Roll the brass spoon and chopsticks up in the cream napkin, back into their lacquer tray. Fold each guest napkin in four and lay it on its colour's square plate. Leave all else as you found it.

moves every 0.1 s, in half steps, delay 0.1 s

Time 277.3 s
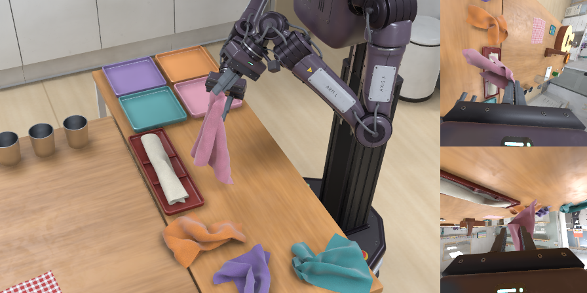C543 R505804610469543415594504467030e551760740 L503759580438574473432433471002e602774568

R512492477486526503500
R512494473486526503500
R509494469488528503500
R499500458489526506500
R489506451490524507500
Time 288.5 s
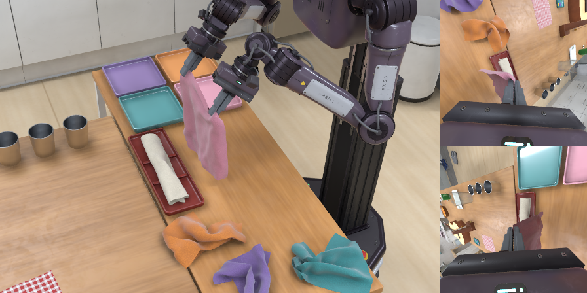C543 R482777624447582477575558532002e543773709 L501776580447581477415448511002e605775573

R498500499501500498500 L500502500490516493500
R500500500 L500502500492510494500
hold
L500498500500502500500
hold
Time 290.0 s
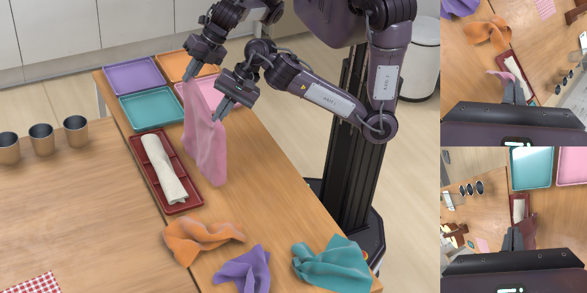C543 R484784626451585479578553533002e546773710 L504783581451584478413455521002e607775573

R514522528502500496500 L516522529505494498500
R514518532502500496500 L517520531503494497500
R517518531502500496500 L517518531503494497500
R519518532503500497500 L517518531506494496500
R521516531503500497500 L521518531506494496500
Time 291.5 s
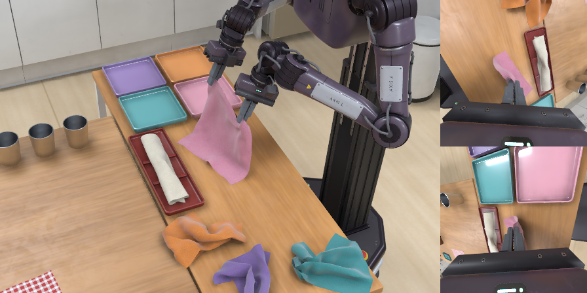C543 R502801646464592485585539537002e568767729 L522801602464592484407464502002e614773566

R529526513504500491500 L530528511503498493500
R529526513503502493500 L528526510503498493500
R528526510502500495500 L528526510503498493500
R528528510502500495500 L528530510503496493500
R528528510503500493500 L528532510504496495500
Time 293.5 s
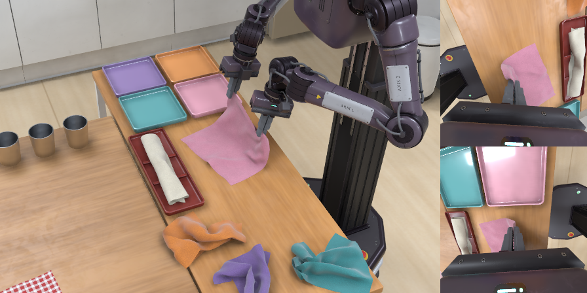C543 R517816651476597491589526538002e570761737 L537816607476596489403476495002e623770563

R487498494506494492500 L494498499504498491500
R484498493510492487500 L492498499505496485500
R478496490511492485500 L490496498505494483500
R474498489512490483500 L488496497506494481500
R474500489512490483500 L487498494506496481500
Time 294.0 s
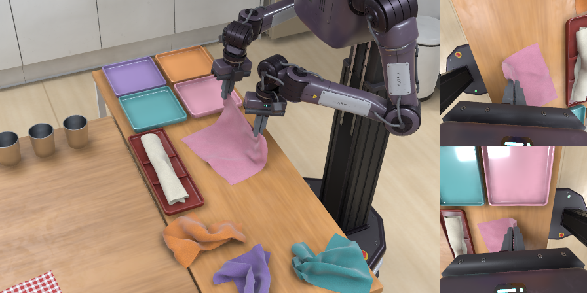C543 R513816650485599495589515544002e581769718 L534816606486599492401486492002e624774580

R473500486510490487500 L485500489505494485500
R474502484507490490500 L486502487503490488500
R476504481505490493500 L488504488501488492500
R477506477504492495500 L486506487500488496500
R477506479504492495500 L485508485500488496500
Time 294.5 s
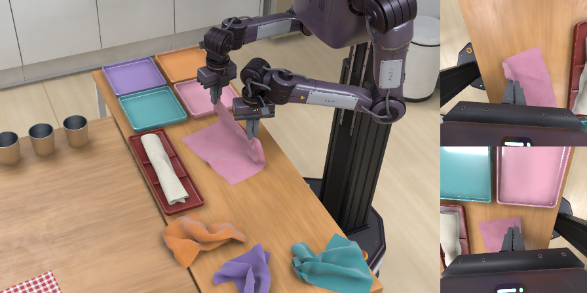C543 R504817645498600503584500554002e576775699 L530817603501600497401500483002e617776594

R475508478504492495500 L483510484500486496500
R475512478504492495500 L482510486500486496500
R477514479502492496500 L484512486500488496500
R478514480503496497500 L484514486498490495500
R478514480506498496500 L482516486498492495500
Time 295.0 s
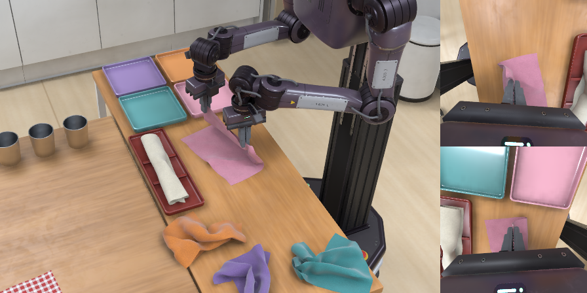C543 R497820639502600506580495560002e566777691 L525820599506600497404505472002e611776595

R478516481506498496500 L480518485498494495500
R478518481505500498500 L479520484497494492500
R479520484507500499500 L480520485497494492500
R480522485508500497500 L482520486496494494500
R482524486508500497500 L485520485496494494500
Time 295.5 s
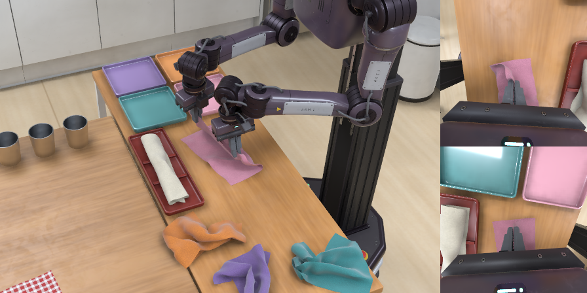C543 R491826633505599513579488560002e555777687 L519826595513599495407511466002e602777593

R482524486 L485522485495496496500
R484526486503500499500 L484526486497496497500
R486526487503500499500 L485528489499496497500
R489520491503500499500 L488522493499496497500
R491514496503500499500 L493514495
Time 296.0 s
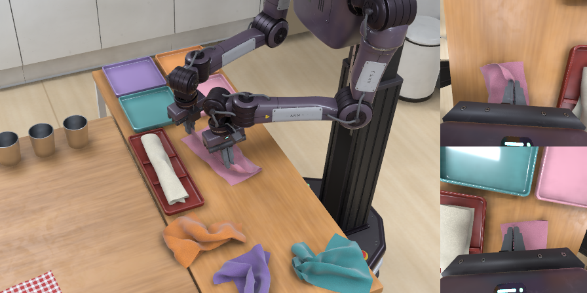C543 R486833630507598517579484559002e547775683 L514833591518598493409514461002e595776590

L497506497
hold
R502498501
hold
hold
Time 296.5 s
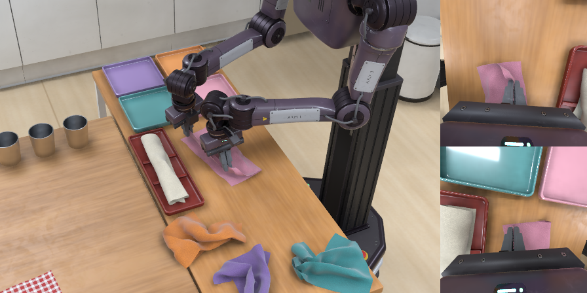C543 R485835629508598518579483559002e544775682 L513834590518598493409514461002e593776589

hold
R501506498 L502508501
R501512498 L503516499
hold
L502504501
hold
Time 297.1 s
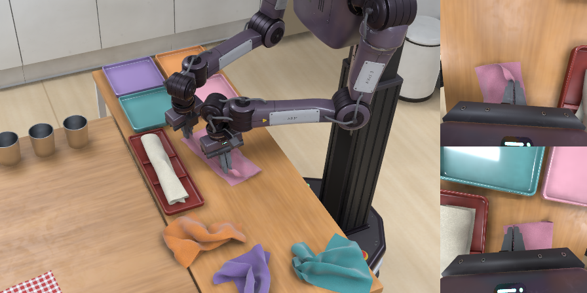C543 R485836629508598518579483559002e544775682 L513836590518598493409514461002e593776588

hold
hold
R498500499500500500514 L501500498500500500514
R496500498500500500526 L499500497500498500538
R499498497497498501500 L499502497498492504500
R501498498494498504500 L497500497499486508500
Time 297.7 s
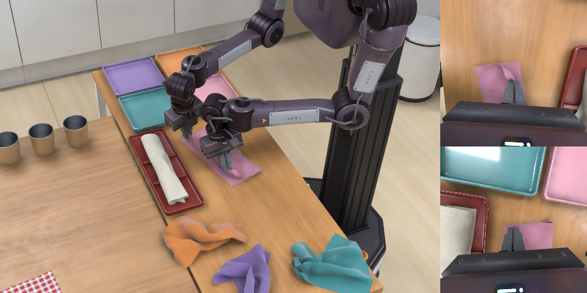C543 R484836629508598518579483559002e543774682 L513837590518598493409514460008e593776588

R497498497491500505500 L494496493500480511500
R492498494490500507500 L490496487499476513500
R487498490493498506500 L492500479498482510500
R486498487 L495500472
R486496487 L498498469
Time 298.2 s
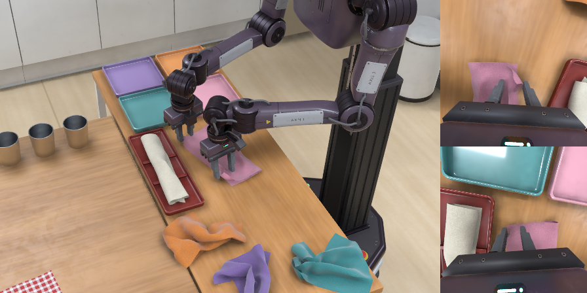C543 R482836627503599511579491560028e544775683 L511837587510599494416505445040e595776587

R487496490 L501498468
R490492493 L505492469
R490484493 L505486469
R493476497 L504480476500498500500
R496470500 L504476482
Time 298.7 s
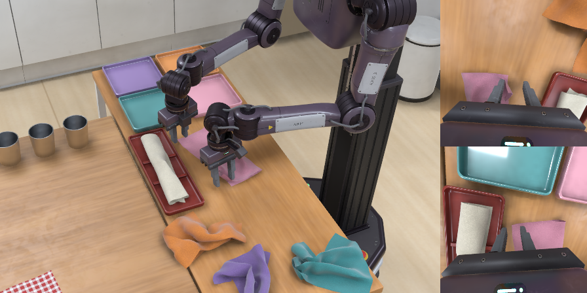C543 R478835624503599511579491561028e541774680 L511835578510599494417505445040e595776586

R497466501 L504474486
R498464504 L506474487
R498468510498502504500 L507474488497500503500
R498472514499502508500 L511472490496502505500
R501474518499502508500 L517470492495502507500
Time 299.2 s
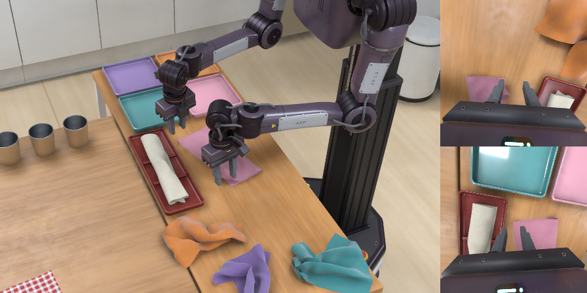C543 R477827624502599511579492561028e542774679 L512829574510599494417505444040e596776586

R501474518499502508500 L518470495495500507500
R502474520499502508500 L518472495495500507500
R501474522498502510500 L516472494495500507500
R501474522498504510500 L516472494494500508500
R502474520499504508500 L516472494494500508500
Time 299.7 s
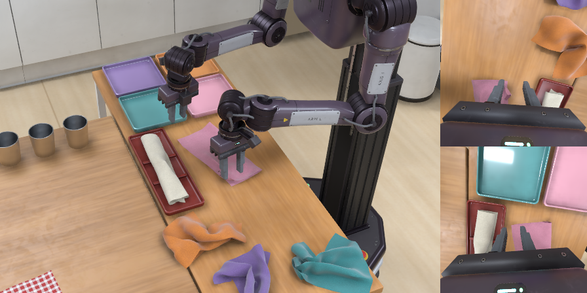C543 R477819630493599509581500559028e546775685 L516821572503599489417496445040e603777586

R502474520499502508500 L516472494495500507500
R499474522499502508500 L517472492493500506500
R501476522499502508500 L517470492493502506500
R502476520499502508500 L518470495495502507500
R502480516499502508500 L515476496498500505500
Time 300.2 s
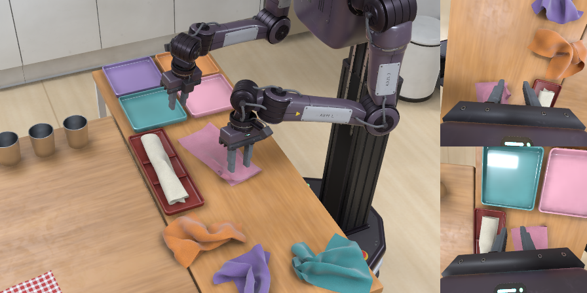C543 R476813635486599508582507557028e549776690 L520814570497599484417488446040e610776583

R500486511 L510484498498500504500
R500492504 L504492500
hold
hold
L502498501
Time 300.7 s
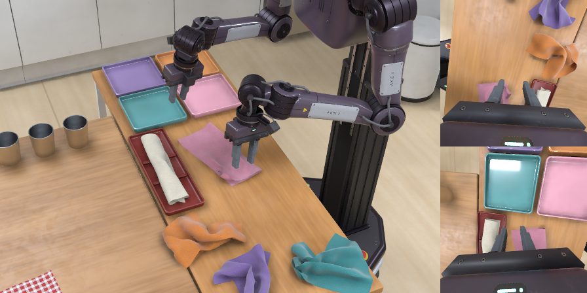C543 R476809638482598507582511556028e550776692 L522810569493598482417484446040e613776583

hold
hold
L497506507501492503496
L491516516504484506500
L485526524508478508500
L481532529509472510506
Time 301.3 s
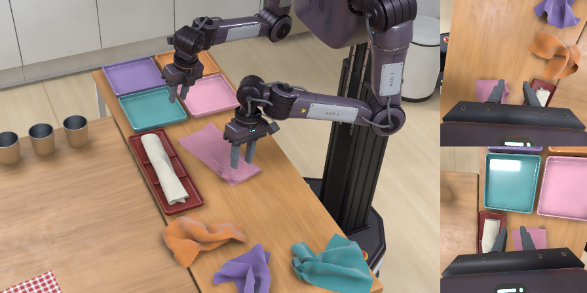C543 R476809638482598507582511556028e550776692 L521812571492598483422483439036e613776582

L480534531510470511500
L480534531510470511500
L479532532510470511500
L479532528510470511500
L481536524509472508500
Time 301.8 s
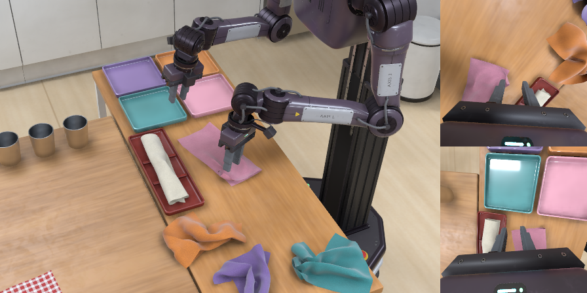C543 R476809638482598507582511556028e550776692 L514822579486598489445483419036e612776581

L484540521508478508500
L491546516507486503500
L496550509505492498500
L499542506503496499500
L501530503501498498500
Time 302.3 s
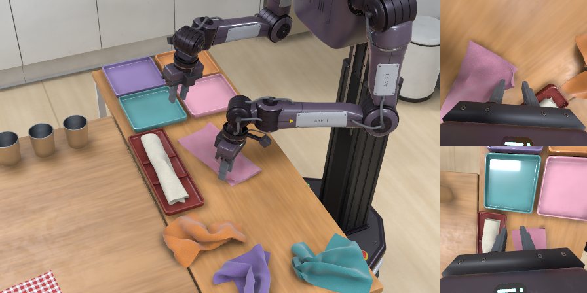C543 R476809638482598507582511556028e550776692 L511834583485599493459488410036e610776583

hold
L502502501
L502500501500500500488
hold
hold
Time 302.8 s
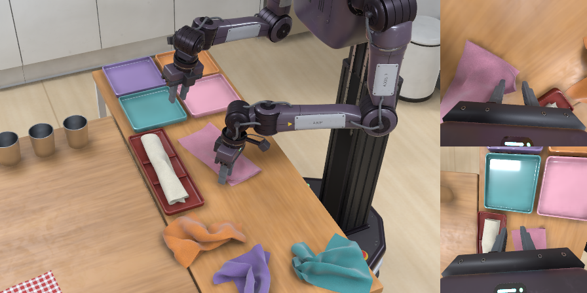C543 R476809638482598507582511556028e550776692 L511837584486599493459488410036e609776583

hold
hold
hold
L502498501499500502488
hold
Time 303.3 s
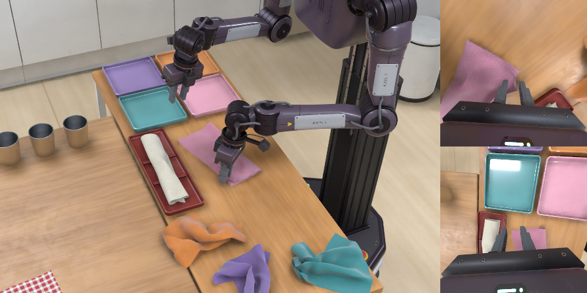C543 R476809638482598507582511556028e550776692 L511837584486599493459488410017e609776583

hold
hold
L502498501500500500488
hold
hold
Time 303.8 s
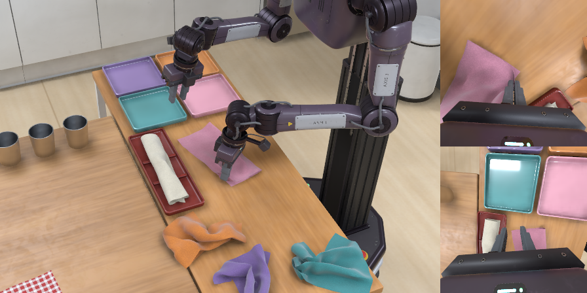C543 R476809638482598507582511556028e550776692 L511837584486599493459488410002e609776582

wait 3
L503496499500492500500
L505490498502484501500
L507486499501478503500
L509484500501472503500
L507484499503468503500
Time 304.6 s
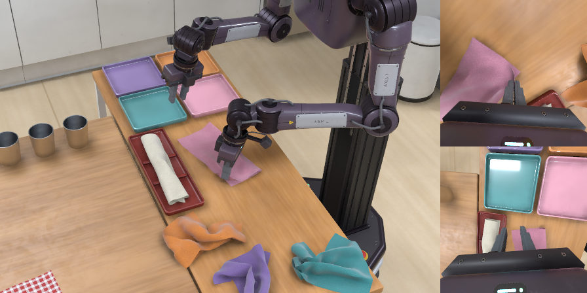C543 R476809638482598507582511556028e550776692 L512835583485599492469488406002e610776582

L507484499503468503500
L507490499502470501500
L507494499502470501500
L507498499504468502500
L507502499504468502500
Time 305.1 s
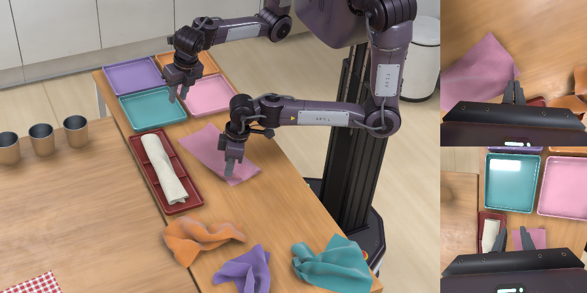C543 R476809638482598507582511556028e550776692 L514832583486599490498490401002e611776581

L507504499504470502500
L505506498504470500500
L504510500506468501500
L504512500505470502500
L506510501504476502500
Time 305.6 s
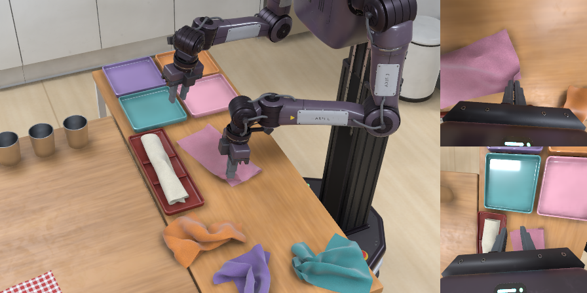C543 R476809638482598507582511556028e550776692 L515834582488599491528495404002e611776582

L506506501502484501500
hold
L502500501500498500500
hold
hold
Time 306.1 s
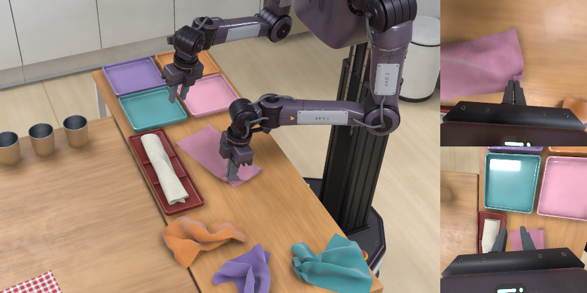C543 R476809638482598507582511556028e550776692 L515836582489599491540497408002e612776584

L502504501
L502508501500500500514
L503506497500500500512
L502502495500500500528
L504498491503500497500
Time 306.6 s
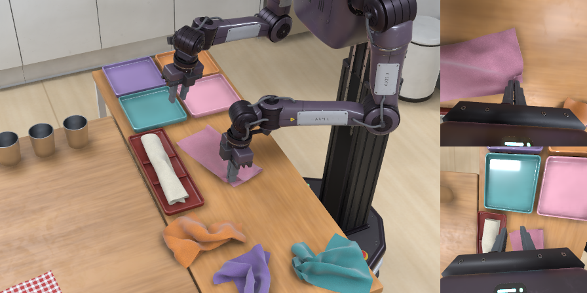C543 R476809638482598507582511556028e550776692 L516837582489599491540496408002e612776584

L506496487507500494500
L510498478509500495500
L511502470
L511500465501502498500
L512494464498504499500
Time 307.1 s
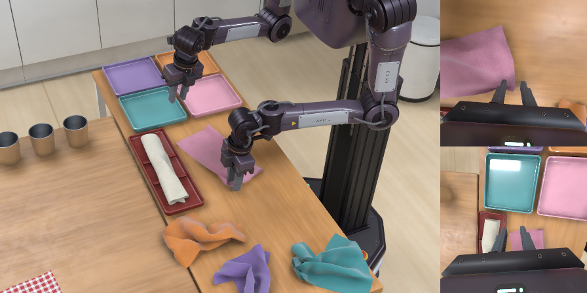C543 R476809638482598507582511556028e550776692 L517837576492600496540500408030e611777589

L510482467490512502500
L511472474482522505500
L511468479481526505500
L512468481484528502500
L514470482488530501500
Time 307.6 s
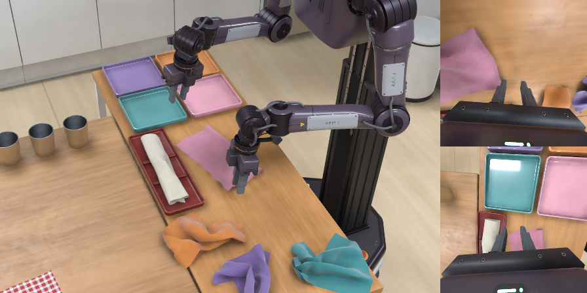C543 R476809638482598507582511556028e550776692 L520831568489598486523489403030e616776581

L516472483491532500500
L516474483492532499500
L514474482492532499500
L515474485492532499500
L514474482492532499500
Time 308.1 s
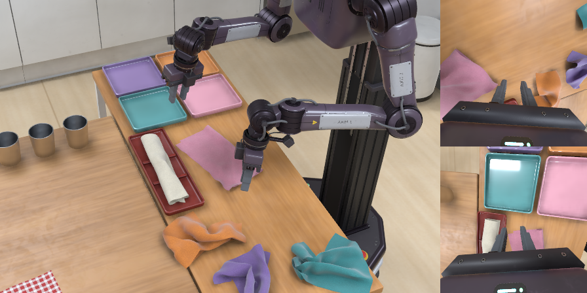C543 R476809638482598507582511556028e550776692 L524824563484597482493481402030e623774578

L516474483492532499500
L516474483492532499500
L516474483492532499500
L514474484492532499500
L514474484492532499500
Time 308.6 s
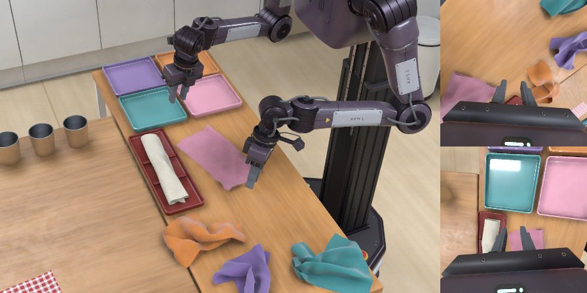C543 R476809638482598507582511556028e550776692 L528817558479596480463474411030e628772580

L514476484492530499500
L512480488494524499500
L508484491496516500500
hold
L502496501498502499500
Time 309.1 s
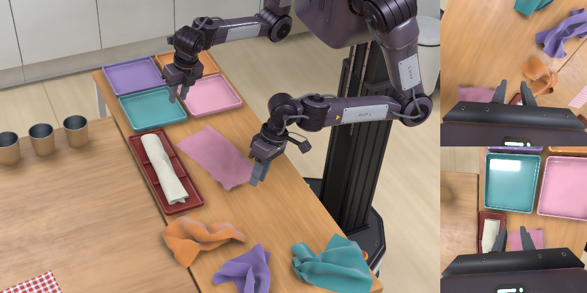C543 R476809638482598507582511556028e550776692 L531812555475595480445469423030e631772587

hold
hold
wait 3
L499498502
hold
hold
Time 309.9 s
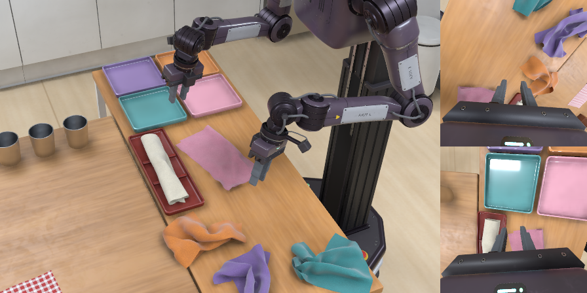C543 R476809638482598507582511556028e550776692 L530812555476595480444469423030e631772587

hold
R505500498501494503538
R512500492501484503500
R518502488502476501500
R522506485504472502500
R523506482504468502500
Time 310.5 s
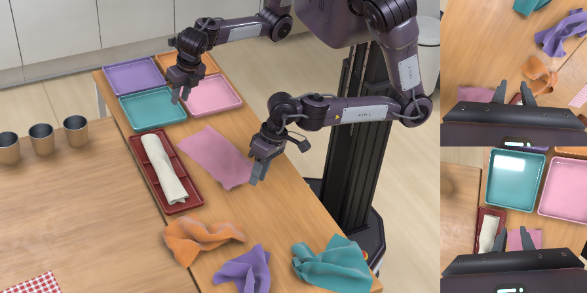C543 R479809636480598506576511564030e551776693 L530812555476595480444469423030e631772587

R523504482504468502500
R521504483504468502500
R521506483504468502500
R521508483503470499500
R523508482503470499500
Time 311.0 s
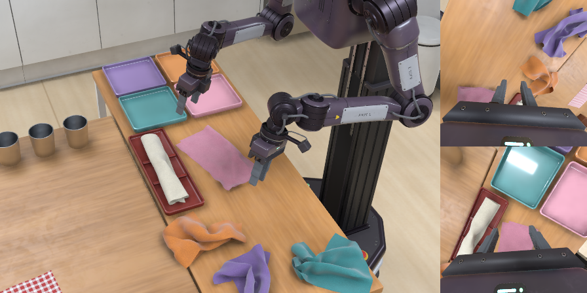C543 R484811631477597503552509585066e552777695 L530812555476595480444469423030e630772587

R526506481504468502500
R525506483504468502500
R523506482502468501500
R523506482502468501500
R523504482504468502500
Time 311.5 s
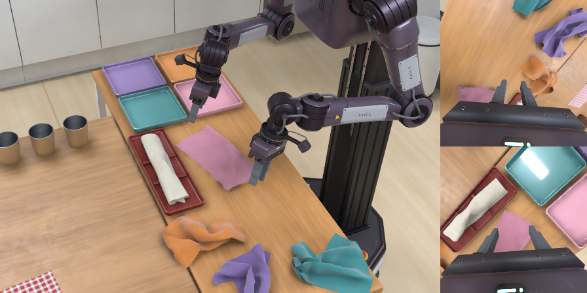C543 R490813625476597499525507597066e553777695 L530812555476595480444469423030e630772587

R522504484504468502500
R523506482504470502500
R525506483504470502500
R525504483502468501500
R525504483502468501500
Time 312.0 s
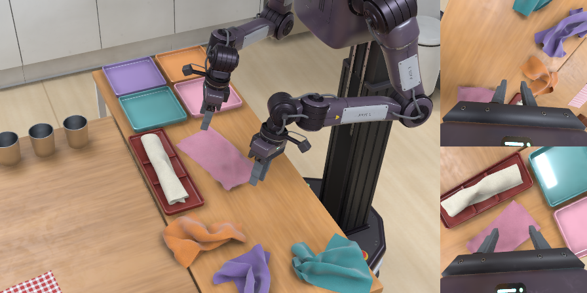C543 R497815620475597496495503600066e552777696 L530812555476595480444469423030e630772587

R523506482504468502500
R521510483504468500500
R518512484503470497500
R517514481504470495500
R516522479508472492500
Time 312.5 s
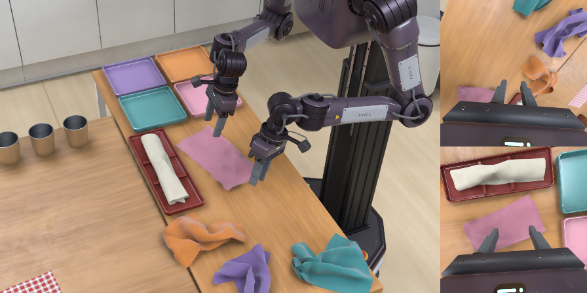C543 R502818615478597492465500594066e552777694 L530812555476595480444469423030e630772587

R517530477510474487500
R513534480509476484500
R511538481509476484500
R509544484508482486500
R507550488507490488500
